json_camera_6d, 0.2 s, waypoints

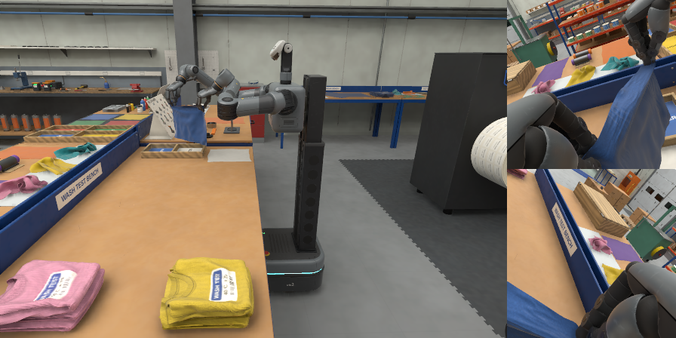R -476 -395 1873, -6 96 26, -67 16 -73, 0, tips 12 45 123, 23 46 123, 6 55 128, -13 48 121. L -287 -349 1775, -18 81 56, 94 -3 34, 0, tips 15 -46 121, 24 -57 125, 6 -55 124, -13 -50 121. Base. Camera 606, 1 -94 -35
{"right": {"position": [-0.476, -0.395, 1.873], "rotation": [0.742, 0.216, -0.634, -0.668, 0.160, -0.727], "gripper": 0.000, "thumb": [0.012, 0.045, 0.123], "index": [0.023, 0.046, 0.123], "middle": [0.006, 0.055, 0.128], "ring": [-0.013, 0.048, 0.121]}, "left": {"position": [-0.287, -0.349, 1.775], "rotation": [-0.293, -0.583, 0.758, 0.940, -0.030, 0.340], "gripper": 0.000, "thumb": [0.015, -0.046, 0.121], "index": [0.024, -0.057, 0.125], "middle": [0.006, -0.055, 0.124], "ring": [-0.013, -0.050, 0.121]}, "base": [0.000, 0.000, 0.000]}

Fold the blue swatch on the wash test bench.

{"right": {"position": [-0.481, -0.393, 1.882], "rotation": [0.743, 0.224, -0.630, -0.667, 0.165, -0.727], "gripper": 0.000, "thumb": [0.021, 0.076, 0.105], "index": [0.022, 0.029, 0.114], "middle": [0.006, 0.039, 0.119], "ring": [-0.013, 0.048, 0.121]}, "left": {"position": [-0.286, -0.353, 1.779], "rotation": [-0.318, -0.559, 0.766, 0.931, -0.031, 0.363], "gripper": 0.000, "thumb": [0.021, -0.069, 0.109], "index": [0.022, -0.037, 0.116], "middle": [0.006, -0.046, 0.120], "ring": [-0.013, -0.051, 0.121]}, "base": [0.000, 0.000, 0.000]}
